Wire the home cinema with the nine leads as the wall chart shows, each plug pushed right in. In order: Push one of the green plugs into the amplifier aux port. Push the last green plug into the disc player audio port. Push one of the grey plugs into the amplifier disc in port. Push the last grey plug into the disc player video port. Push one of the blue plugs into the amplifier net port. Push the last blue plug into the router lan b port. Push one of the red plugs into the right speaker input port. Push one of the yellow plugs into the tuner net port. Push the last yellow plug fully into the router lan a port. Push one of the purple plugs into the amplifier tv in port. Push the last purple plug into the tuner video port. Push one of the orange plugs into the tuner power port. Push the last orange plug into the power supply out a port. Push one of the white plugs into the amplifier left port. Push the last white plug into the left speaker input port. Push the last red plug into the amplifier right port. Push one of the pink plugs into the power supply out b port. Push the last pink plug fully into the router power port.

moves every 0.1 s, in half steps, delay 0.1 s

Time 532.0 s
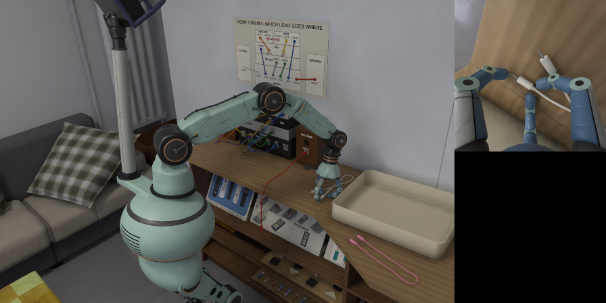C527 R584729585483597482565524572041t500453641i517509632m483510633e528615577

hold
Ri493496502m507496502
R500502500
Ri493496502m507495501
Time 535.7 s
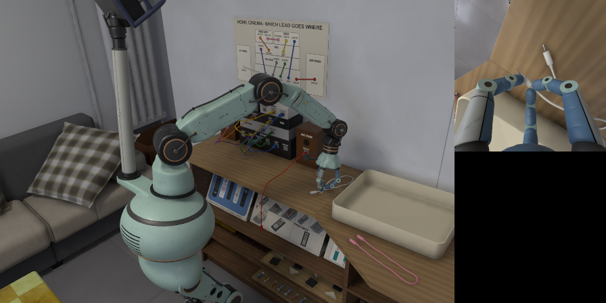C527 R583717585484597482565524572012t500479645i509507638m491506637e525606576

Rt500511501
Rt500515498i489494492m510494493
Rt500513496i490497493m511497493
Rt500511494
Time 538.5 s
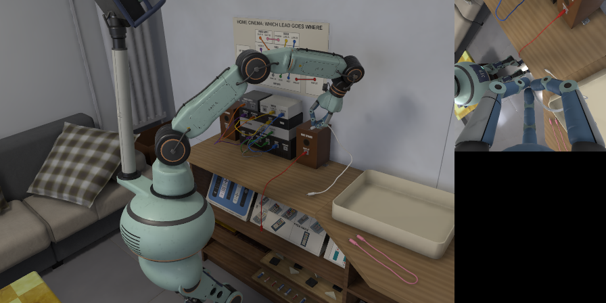C527 R575648594460588527580547463003t500491646i508505637m491503637e515582563

R478418521518542520500
R475416524520540521500
R475412524521540522500
R474416526524538521500
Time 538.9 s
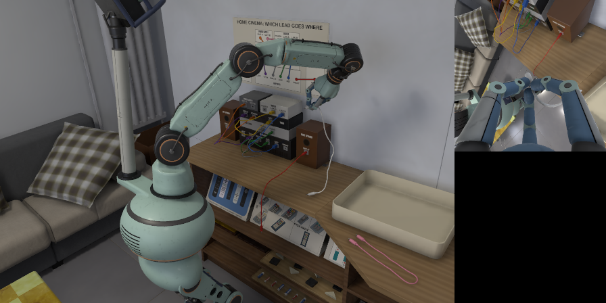C527 R570630599460577550557563447003t500491646i508505637m491503637e509574559

R472420525525536519500
R472428525523530518500
R476434523521526517500
R482446518517522516500
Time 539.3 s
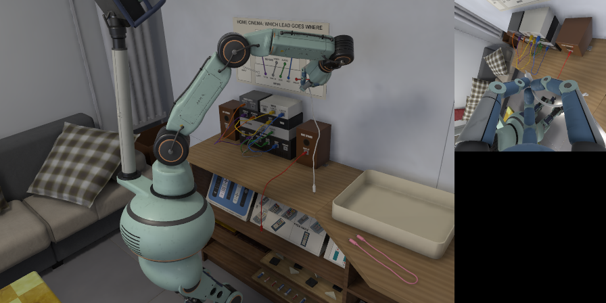C527 R564612605467562571533579448003t500491646i508505637m491503637e499565556

R485452516516518515500
R488462514513512512500
R489472511510510508500
R494486504
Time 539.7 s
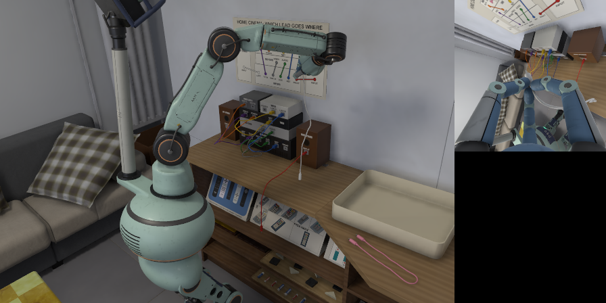C527 R561600610472549583516587454003t500491646i508505637m491503637e492560556

hold
R502500501502500501500
R502500501
hold
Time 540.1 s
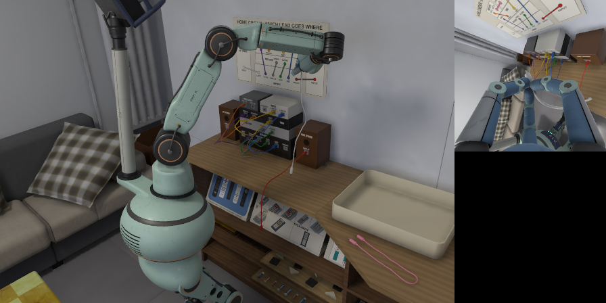C527 R561599610473547584514589456003t500491646i508505637m491503637e491560555

hold
hold
hold
hold
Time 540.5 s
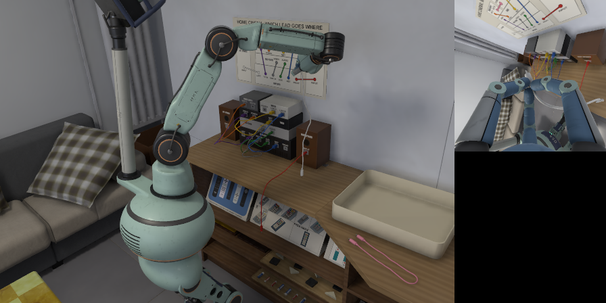C527 R561599610473546584514589456003t500491646i508505637m491503637e491560555

hold
hold
hold
hold
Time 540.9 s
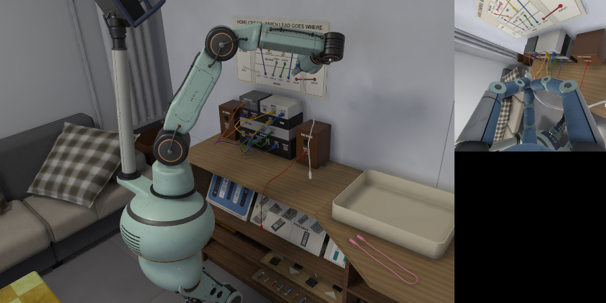C527 R561599610473546584514589456003t500491646i508505637m491503637e491560555

hold
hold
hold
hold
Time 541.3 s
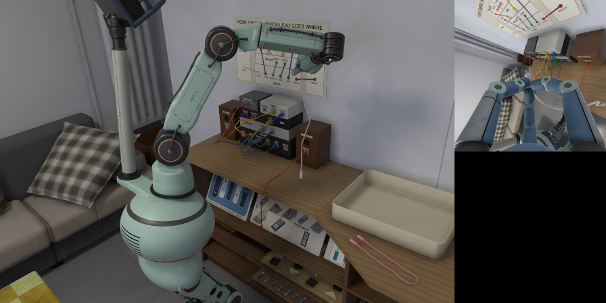C527 R561599610473546584514589456003t500491646i508505637m491503637e491560555

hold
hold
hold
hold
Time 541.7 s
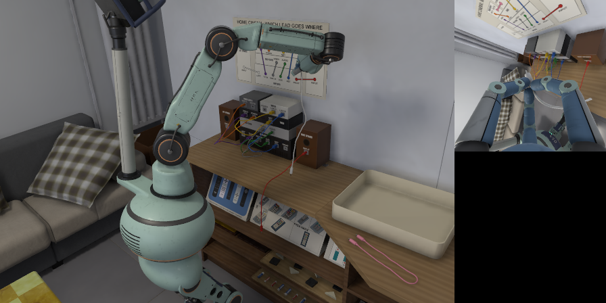C527 R561599610473546584514589456003t500491646i508505637m491503637e491560555

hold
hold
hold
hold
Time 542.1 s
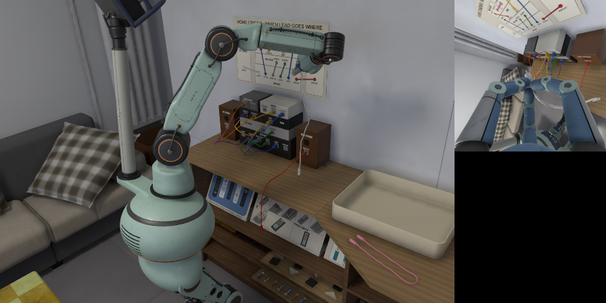C527 R561599610473546584514589456003t500491646i508505637m491503637e491560555

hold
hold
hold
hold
